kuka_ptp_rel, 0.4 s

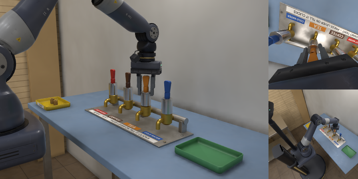R joints -1 49 72 0 61 -36, 585 4 130, -2 -1 -100, -60 80 0, 38. Torso joints 531. Base. Camera -41 -728 360, 60 77 -22, 79 -61 0

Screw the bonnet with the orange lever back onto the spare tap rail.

PTP_REL {A1 0.04, A2 -0.03, A3 0.10, A4 0.16, A5 -0.20, A6 50.71}
GRIP(0.0)
